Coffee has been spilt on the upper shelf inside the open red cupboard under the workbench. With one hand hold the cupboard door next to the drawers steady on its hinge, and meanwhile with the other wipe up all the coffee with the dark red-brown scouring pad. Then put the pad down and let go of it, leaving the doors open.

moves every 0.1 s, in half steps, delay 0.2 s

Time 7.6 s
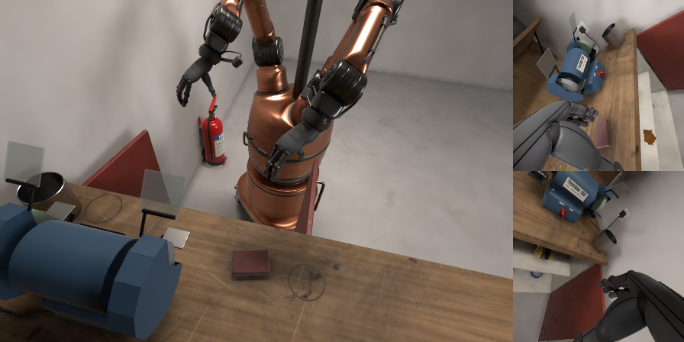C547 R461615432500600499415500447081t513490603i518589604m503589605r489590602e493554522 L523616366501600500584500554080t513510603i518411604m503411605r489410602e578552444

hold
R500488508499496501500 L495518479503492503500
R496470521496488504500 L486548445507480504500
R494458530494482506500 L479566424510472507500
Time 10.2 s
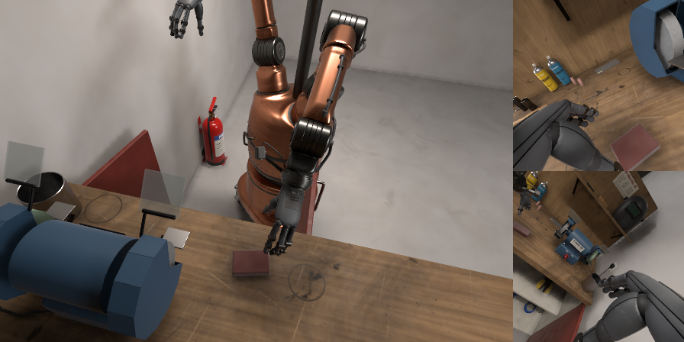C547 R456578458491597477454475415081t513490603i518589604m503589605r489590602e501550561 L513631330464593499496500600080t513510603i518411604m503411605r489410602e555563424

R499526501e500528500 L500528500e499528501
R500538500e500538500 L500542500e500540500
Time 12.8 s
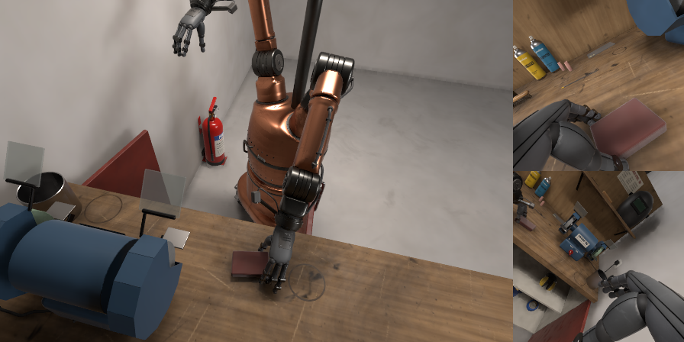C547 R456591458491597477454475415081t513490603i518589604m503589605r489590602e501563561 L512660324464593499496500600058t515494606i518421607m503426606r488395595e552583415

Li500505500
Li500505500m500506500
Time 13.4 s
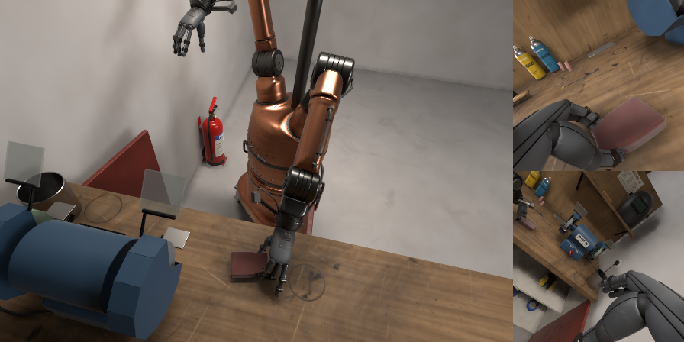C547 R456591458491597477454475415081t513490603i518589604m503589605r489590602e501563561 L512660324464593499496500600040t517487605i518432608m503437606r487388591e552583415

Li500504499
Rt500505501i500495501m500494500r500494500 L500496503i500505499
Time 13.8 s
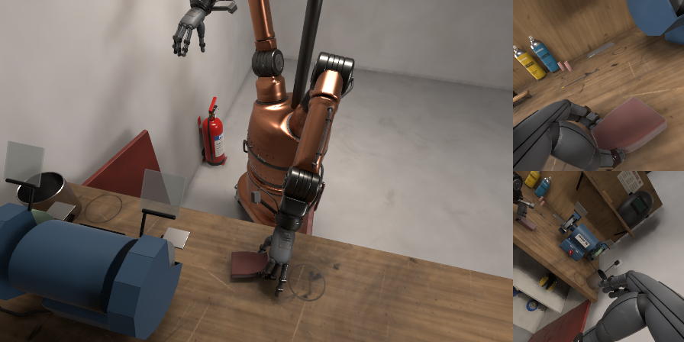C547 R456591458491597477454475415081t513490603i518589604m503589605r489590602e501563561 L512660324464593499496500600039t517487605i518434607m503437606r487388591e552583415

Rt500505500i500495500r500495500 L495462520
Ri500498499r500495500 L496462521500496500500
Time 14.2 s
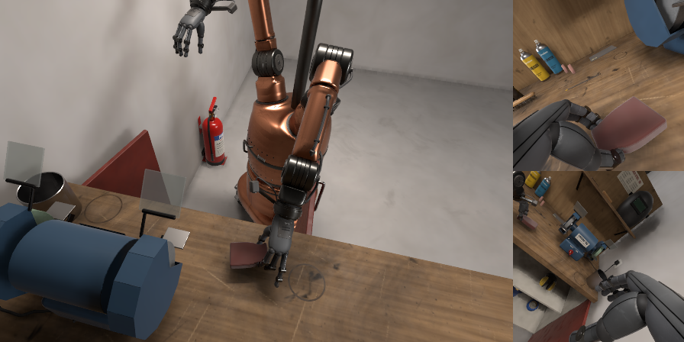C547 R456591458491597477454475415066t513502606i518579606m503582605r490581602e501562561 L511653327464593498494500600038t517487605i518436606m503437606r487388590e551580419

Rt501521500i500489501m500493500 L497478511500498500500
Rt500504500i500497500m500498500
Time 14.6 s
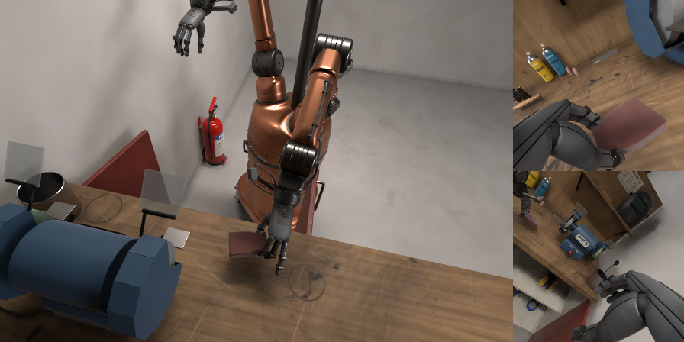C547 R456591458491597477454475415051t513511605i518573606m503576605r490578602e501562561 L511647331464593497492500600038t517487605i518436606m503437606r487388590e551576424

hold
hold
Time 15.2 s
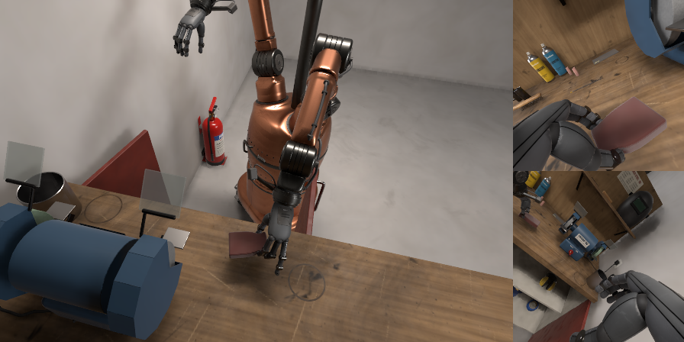C547 R456591458491597477454475414063t512501604i518577605m503577605r490578602e501563561 L511647331464593496491500600038t517487605i518436606m503437606r487388590e551576424

R511498488506486500500 L476496591500482500500e469468578
R511498486506486500500 L476498591499482499500e459474586
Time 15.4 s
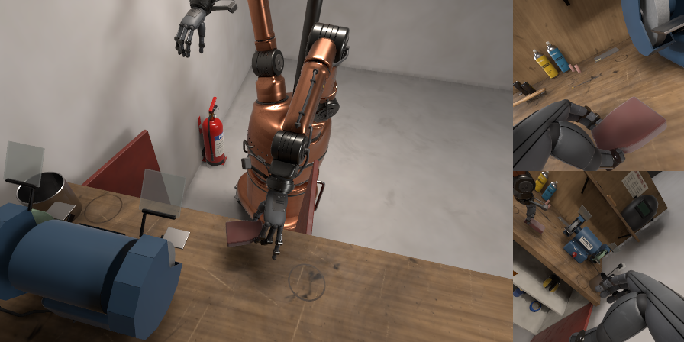C547 R457590457492597478459477412064t512501604i518577605m503578605r490578602e500563560 L508647341465593494485501599038t517487605i518436606m503437606r487388590e549572431

R511498486504484499500 L475498601499482499500e447482602
R511498486504482499500 L472500607499480499500e439492613
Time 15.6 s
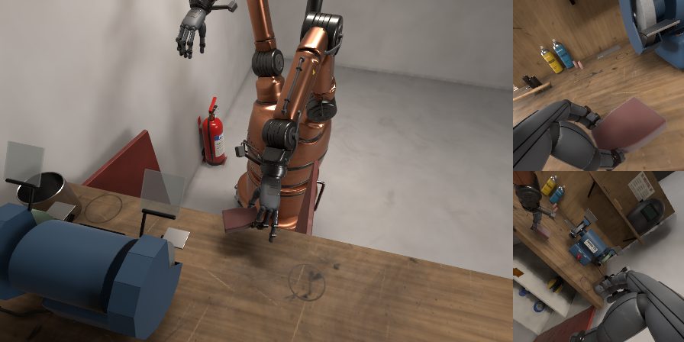C547 R458590455494598480464479409064t512501604i518577605m503578605r490578602e499562558 L505647351465593491479501598038t517487605i518436606m503437606r487388590e546568440

R512498484506482500500 L468512605499480499500e433506613
R517498483508480500500 L465530597499480499500e429520603
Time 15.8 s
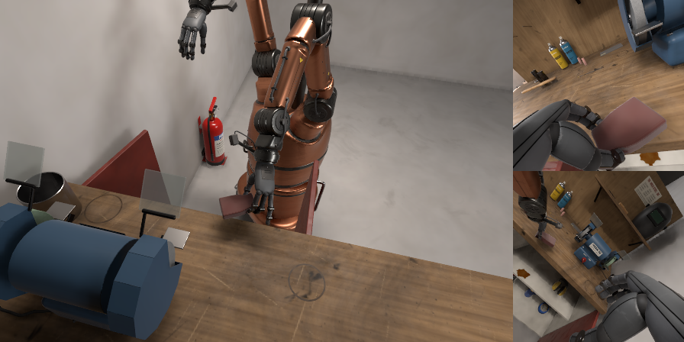C547 R460590454495598481470481407064t512501604i518577605m503578605r490578602e498563556 L502646363466593488472502596038t517487605i518436606m503437606r487388590e540566451

R519498480508478500500 L461552581499482499500e422536584
R518498478508476500500 L459572566499486499500
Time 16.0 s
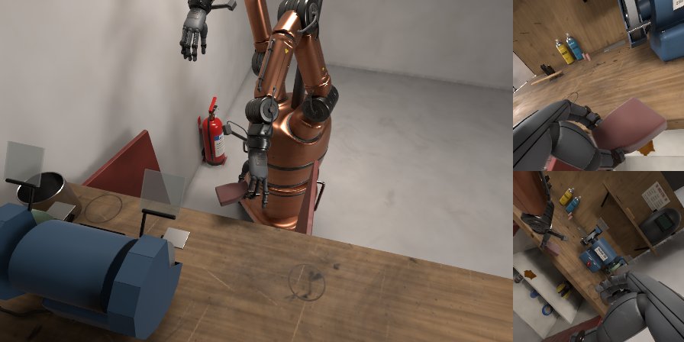C547 R461590452496599483477483404064t512501604i518577605m503578605r490578602e497563554 L498648374467593484465503594038t517487605i518436606m503437606r487388590e533566464

R517498477508476500500 L458588546499490499500
R518496478507478501500 L461598529500492500500
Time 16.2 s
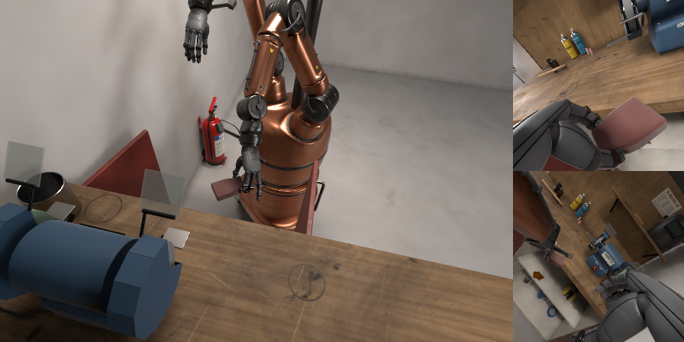C547 R463590450498599487485486402064t512501604i518577605m503578605r490578602e495563550 L494655382469593481459504591038t517487605i518436606m503437606r487388590e524570473

R518496481507480501500 L465600513500496500500
R517498483507480501500 L465602505500498500500
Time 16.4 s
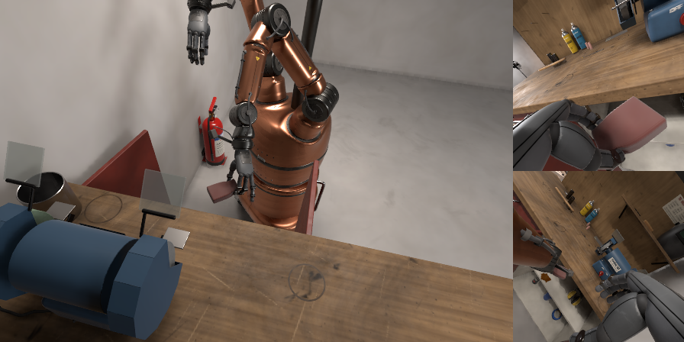C547 R465590448499599490494490401064t512501604i518577605m503578605r490578602e493563547 L490665387470593480455505589038t517487605i518436606m503437606r487388590e515577478

R514498483506482503500 L466604498
R515498484506482503500 L469604495
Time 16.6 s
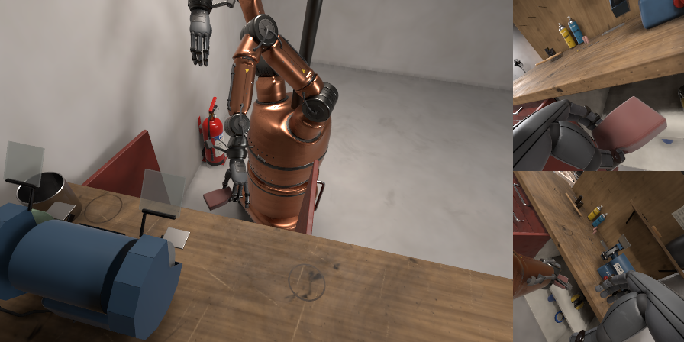C547 R467589446499600492502492400064t512501604i518577605m503578605r490578602e492564543 L486677388470593479454505589038t517487605i518436606m503437606r487388590e506585479

R519500483506480503500 L472606492500498500500
R522502480506480503500 L470604491
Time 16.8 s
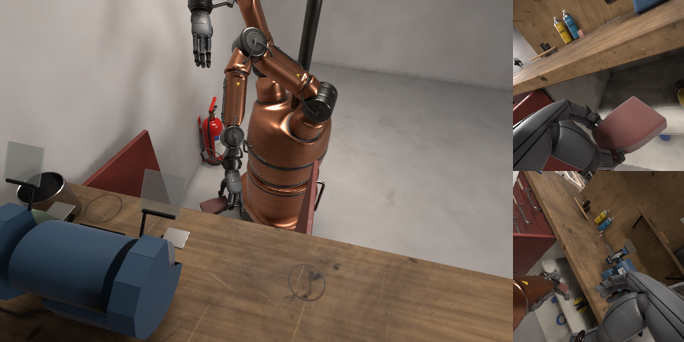C547 R468589444498600494509495401064t512501604i518577605m503578605r490578602e491564540 L482689387470593479454505588038t517487605i518436606m503437606r487388590e499595478

R525506477506478503500 L470604488
R531512474509474503500 L473604485
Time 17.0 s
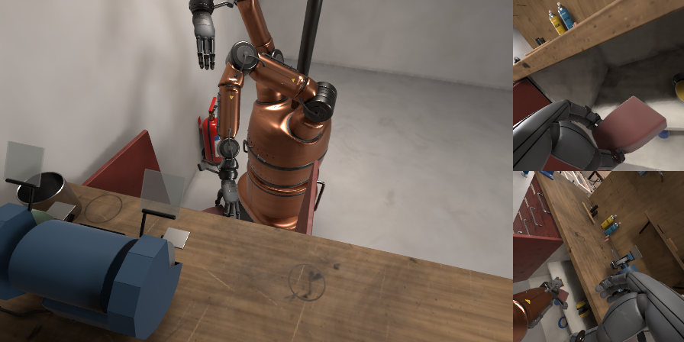C547 R471589442498600497517497401064t512501604i518577605m503578605r490578602e490565537 L479700386471593479453505588038t517487605i518436606m503437606r487388590e492605476

R540522469510472504500 L477602481501500501500
R553532462509468505500 L481596476501498501500
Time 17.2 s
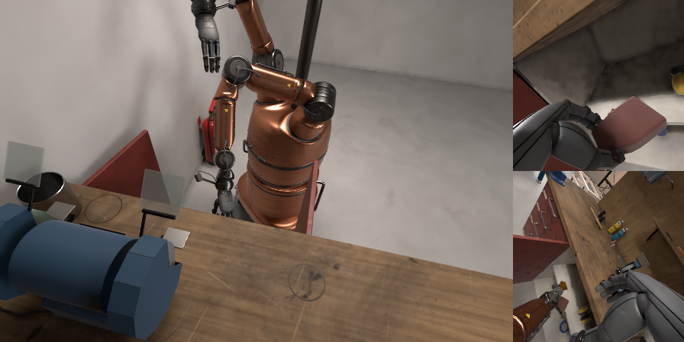C547 R474590439497600499526500403064t512501604i518577605m503578605r490578602e489566533 L476712385471593479453505588038t517487605i518436606m503437606r487388590e488616474

R561542456507466507500 L488578472
R567552456507466507500 L495560468501500501500
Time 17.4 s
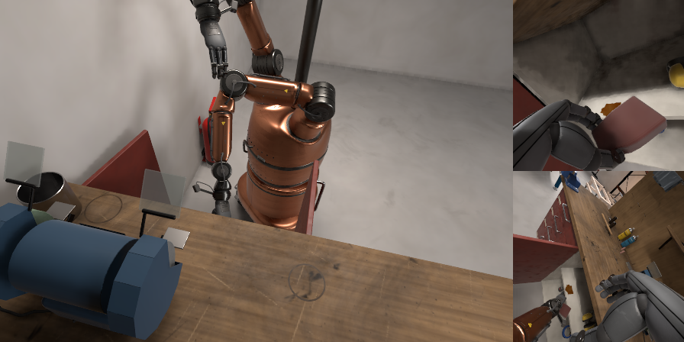C547 R478593436495600502537504407064t512501604i518577605m503578605r490578602e488567528 L473724382470593480453504588038t517487605i518436606m503437606r487388590e485627471

R574558455507466507500 L499548466
R575562456507466507500 L502540469501500501500
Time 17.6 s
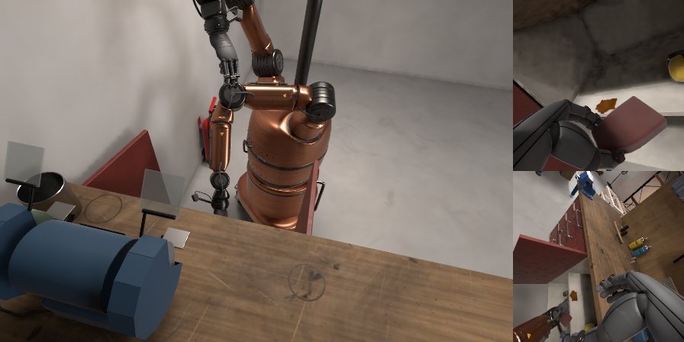C547 R485598431492600504548508413064t512501604i518577605m503578605r490578602e488569523 L472732379470593480452504588038t517487605i518436606m503437606r487388590e485635467

R576566459504470507500 L504532473501500501500
R571566463503476506500 L502526477
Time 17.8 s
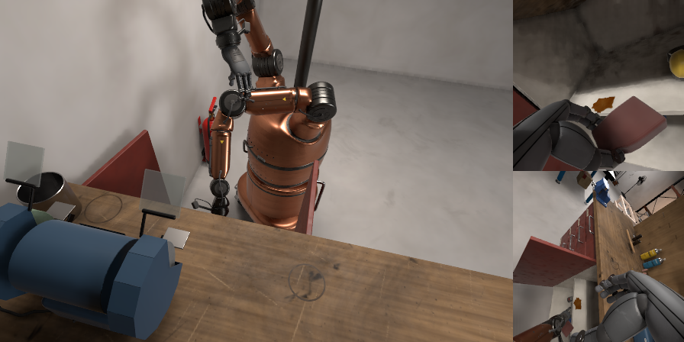C547 R494605426488599506559512420064t512501604i518577605m503578605r490578602e489570517 L472737375470593480452503588038t517487605i518436606m503437606r487388590e485640463

R573566467503478506500 L501522482501500501500
R570566467503480506500 L501520484
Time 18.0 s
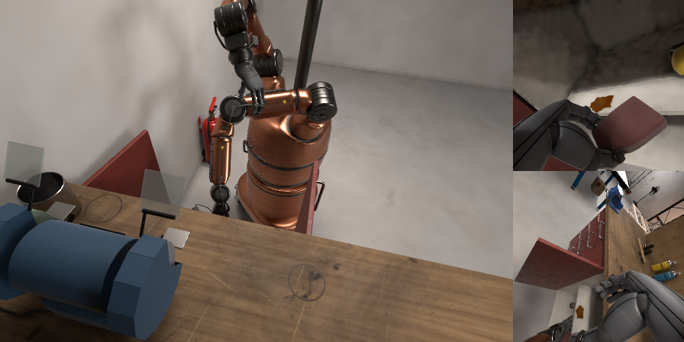C547 R502613421485599506567515427064t512501604i518577605m503578605r490578602e490573511 L472741373470593481452502588038t517487605i518436606m503437606r487388590e485644459

R569566469503480506500 L503518486
R567564470501482504500 L503514486
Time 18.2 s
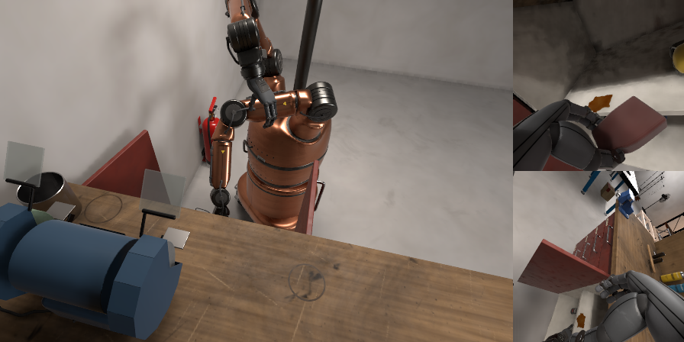C547 R509620417482598506573517433064t512501604i518577605m503578605r490578602e492575505 L472743371469593482452501588038t517487605i518436606m503437606r487388590e486646456

R567564473501484504500 L500512489
R567566473501484504500 L501514490
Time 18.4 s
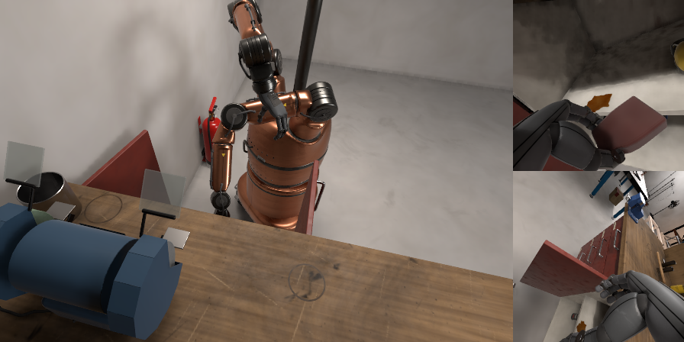C547 R517628414480598506577520439064t512501604i518577605m503578605r490578602e494577500 L473745369469593482452501588038t517487605i518436606m503437606r487388590e487648455

R566566472501484504500 L501514490501500501500
R566564472500484503500 L500512489
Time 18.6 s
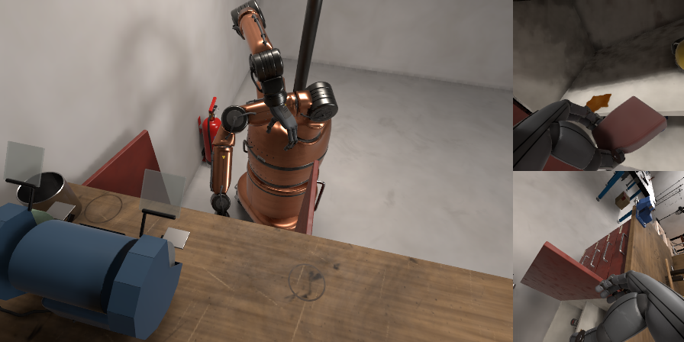C547 R524635411478597506580522444064t512501604i518577605m503578605r490578602e497580495 L473747368469593482452501588038t517487605i518436606m503437606r487388590e487650453

R566564472500484503500 L500512489
R567566473500486506500 L501512490
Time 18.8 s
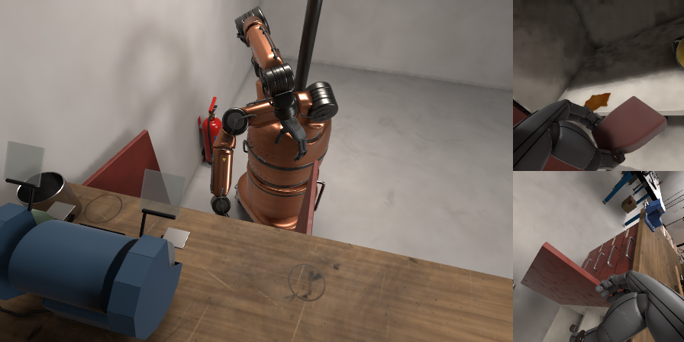C547 R532642407476597505583523450064t512501604i518577605m503578605r490578602e501584489 L473748367469593482452501588038t517487605i518436606m503437606r487388590e488651452

R567566473500486506500 L501512490
R566564472500484503500 L501512490
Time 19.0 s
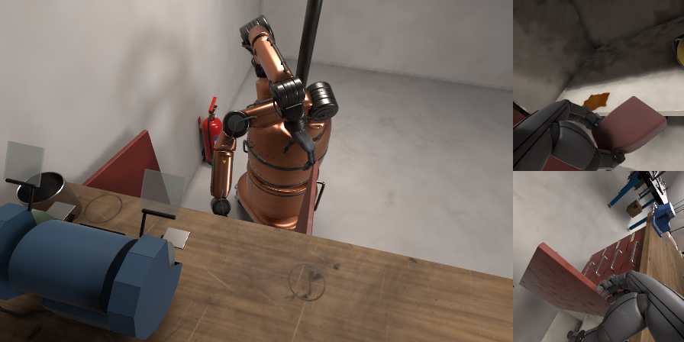C547 R539650404474597504586525455064t512501604i518577605m503578605r490578602e505588484 L473750365469593482452501588038t517487605i518436606m503437606r487388590e488653450

R566566472500484503500 L501512490
R558558478499486504500 L501512490
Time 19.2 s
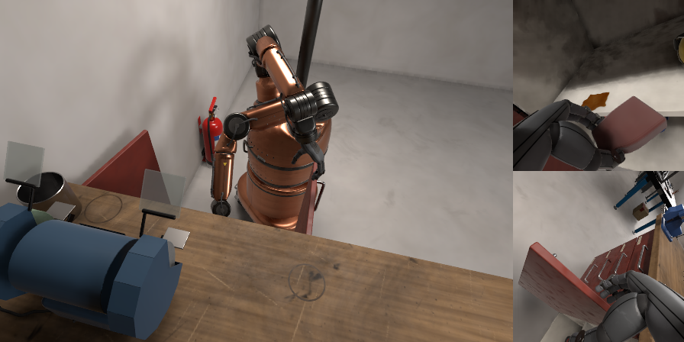C547 R547657401472596502588527460064t512501604i518577605m503578605r490578602e510593479 L473751364469593482452501588038t517487605i518436606m503437606r487388590e489654449

R534532488
hold
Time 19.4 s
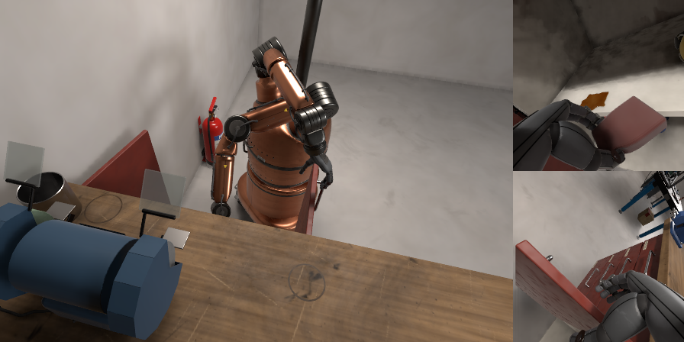C547 R554665398471596501590528465064t512501604i518577605m503578605r490578602e516600474 L473753363469593482452501588038t517487605i518436606m503437606r487388590e490656448

R499498501500500500500
hold
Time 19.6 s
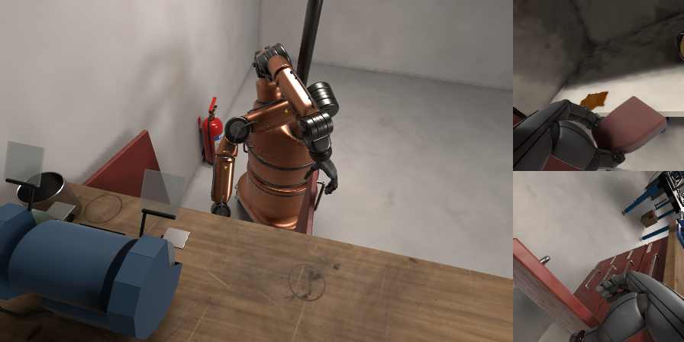C547 R556667396470595500590528467064t512501604i518577605m503578605r490578602e520604472 L473753363469593482452501588038t517487605i518436606m503437606r487388590e490657447

hold
hold
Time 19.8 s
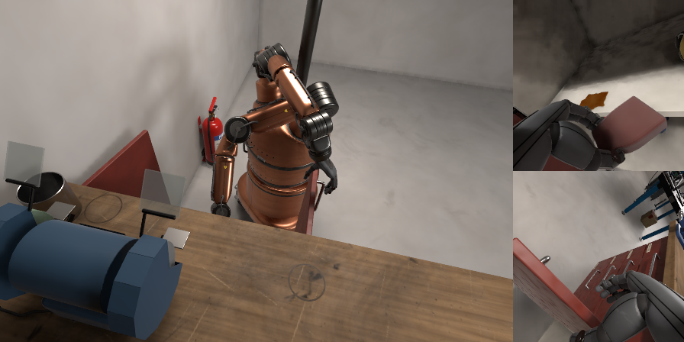C547 R556667397470595500590528467064t512501604i518577605m503578605r490578602e520604472 L473753363469593482452501588038t517487605i518436606m503437606r487388590e490657447

hold
R500498500
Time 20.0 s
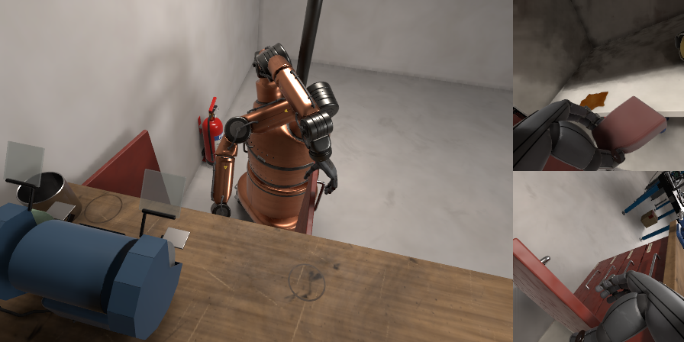C547 R556667397470595500590528467064t512501604i518577605m503578605r490578602e520604472 L473753363469593482452501588038t517487605i518436606m503437606r487388590e490657447

hold
R500498500
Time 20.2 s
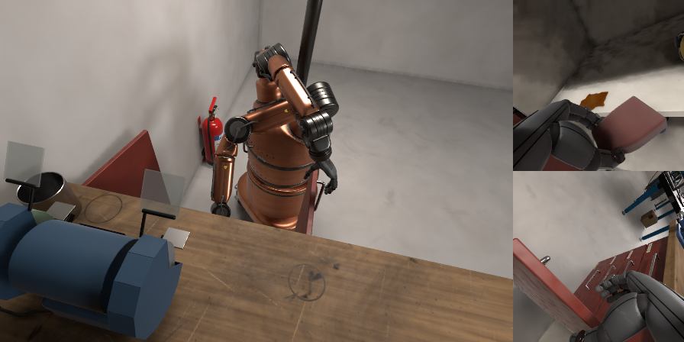C547 R556667397470595500590528467064t512501604i518577605m503578605r490578602e520604472 L473753363469593482452501588038t517487605i518436606m503437606r487388590e490657447

hold
hold
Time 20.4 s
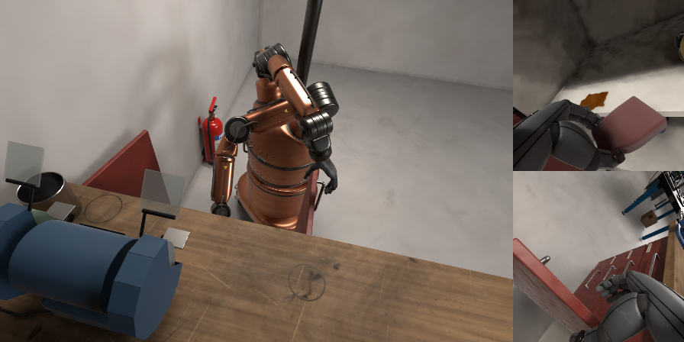C547 R556667397470595500590528467064t512501604i518577605m503578605r490578602e520604472 L473753363469593482452501588038t517487605i518436606m503437606r487388590e490657447

R497522500
R494544500
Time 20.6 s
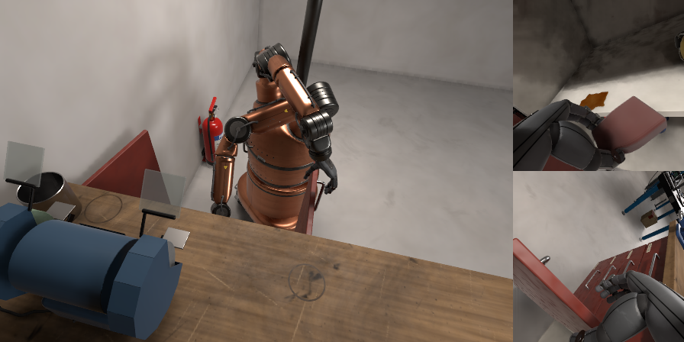C547 R556667397470595500590528467064t512501604i518577605m503578605r490578602e520604472 L473753363469593482452501588038t517487605i518436606m503437606r487388590e490657447

R496548501
R497540500
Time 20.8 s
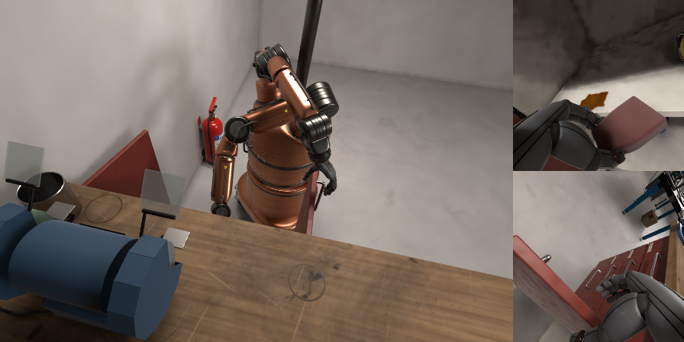C547 R556670397470595500590529467064t512501604i518577605m503578605r490578602e519605472 L473753363469593482452501588038t517487605i518436606m503437606r487388590e490657447

R500534500
R500528500
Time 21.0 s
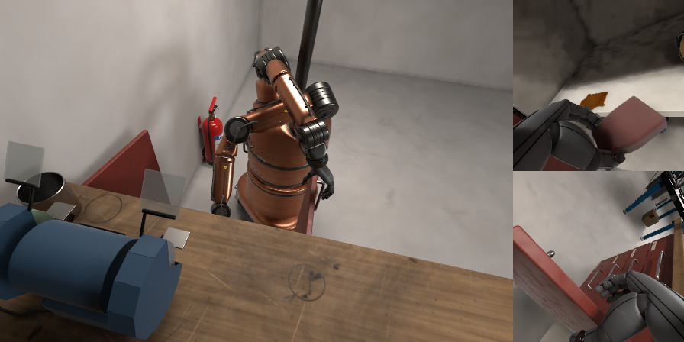C547 R555675397470595500590529467064t512501604i518577605m503578605r490578602e519607471 L473753363469593482452501588038t517487605i518436606m503437606r487388590e490657447

R500518500
hold
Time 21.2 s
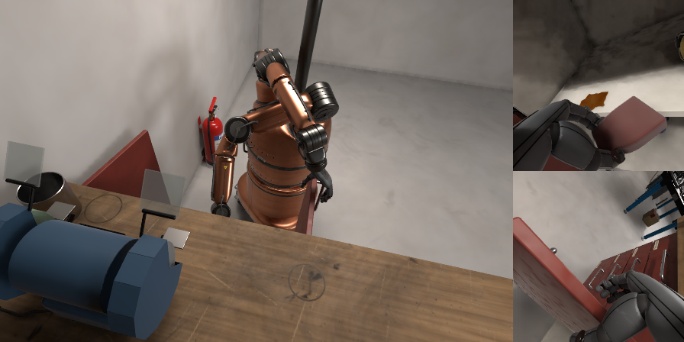C547 R555679396470595500590528467064t512501604i518577605m503578605r490578602e519608470 L473753363469593482452501588038t517487605i518436606m503437606r487388590e490657447

hold
hold
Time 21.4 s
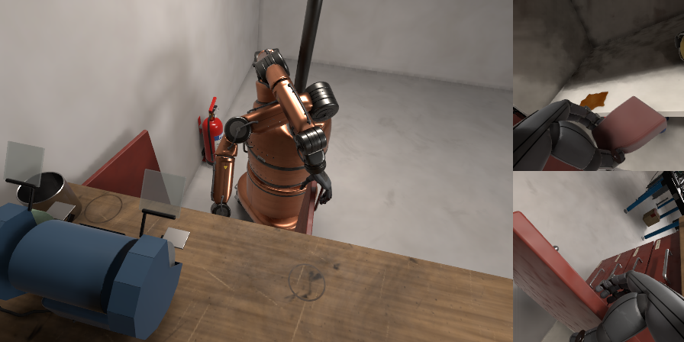C547 R555680396470595500590529467064t512501604i518577605m503578605r490578602e518609470 L473753363469593482452501588038t517487605i518436606m503437606r487388590e490657447

Rt500505500i500495500m500495500r500495500
hold
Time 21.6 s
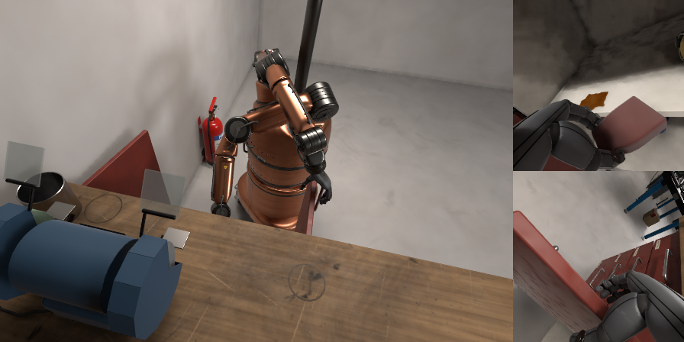C547 R555680396470595500590528467064t512501604i518577605m503578605r490578602e518609470 L473753363469593482452501588038t517487605i518436606m503437606r487388590e490657447

Rt500505500i500495500m500495500r500495500
Rt500505500i500495500m500495500r500495500
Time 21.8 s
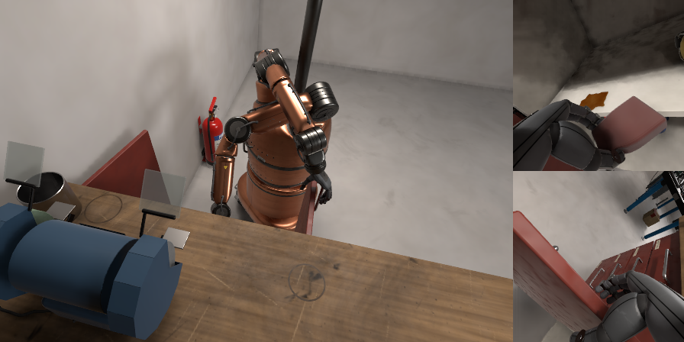C547 R555680396470595500590528467059t512503604i518575605m503575605r490575602e518609470 L473753363469593482452501588038t517487605i518436606m503437606r487388590e490657447

Rt500505500i500495500m500495500r500495500
Rt500504500i500495500m500495500r500495500
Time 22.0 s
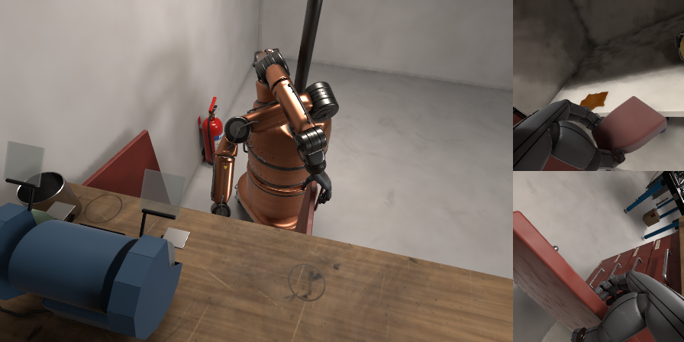C547 R555680396470595500590528467053t512506604i518572605m503572605r490572602e518609470 L473753363469593482452501588038t517487605i518436606m503437606r487388590e490657447

Rt500504500i500495500m500495500r500495500
Rt500504500i500495500m500495500r500495500
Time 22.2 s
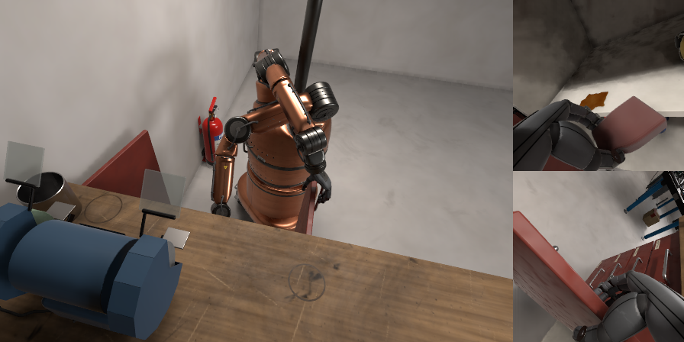C547 R555680396470595500590528467047t512509604i518569605m503569605r490569602e518609470 L473753363469593482452501588038t517487605i518436606m503437606r487388590e490657447

Rt500504500i500495500m500495500r500495500
Rt500504500i500495500m500495500r500495500
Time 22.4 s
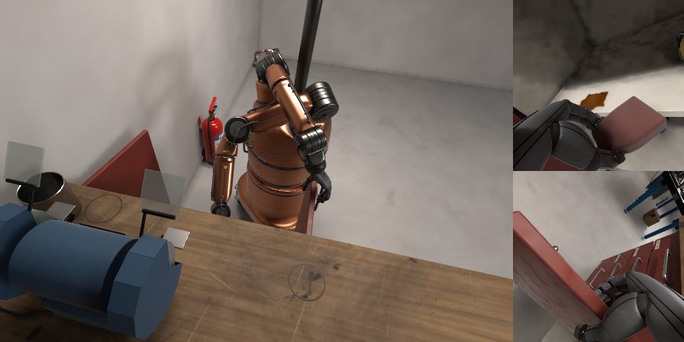C547 R555680396470595500590528467042t512511604i518566605m504566605r490566602e518609470 L473753363469593482452501588038t517487605i518436606m503437606r487388590e490657447

Rt500504500i500495500m500495500r500495500
Rt500504500i500495500m500495500r500495500
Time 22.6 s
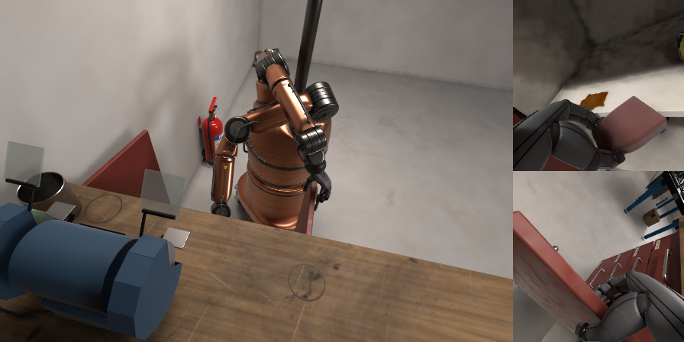C547 R555680396470595500590528467036t512514604i518562605m504563605r490563602e518609470 L473753363469593482452501588038t517487605i518436606m503437606r487388590e490657447

Rt500504500i500495500m500495500r500495500
Rt500504500i500495500m500495500r500495500
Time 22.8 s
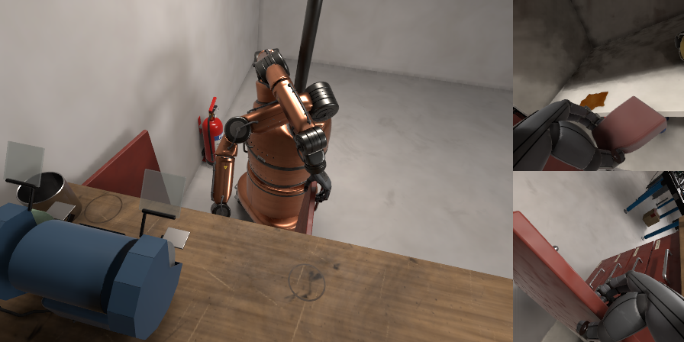C547 R555680396470595500590528467031t512516604i518559605m504560605r490560602e518609470 L473753363469593482452501588038t517487605i518436606m503437606r487388590e490657447

Rt500505500i500495500m500495500r500495500
Rt500505500i500495500m500500499r500499500
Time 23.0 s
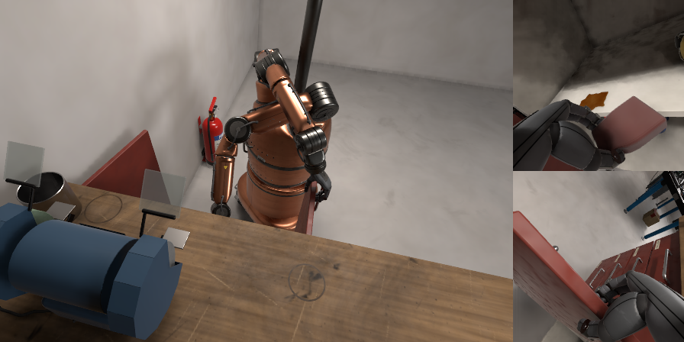C547 R555680396470595500590528467026t512518605i518556605m504557605r490557602e518609470 L473753363469593482452501588038t517487605i518436606m503437606r487388590e490657447

Rt500505500i500495500m500501500r500501500
Rt500501500i500495500m500502500
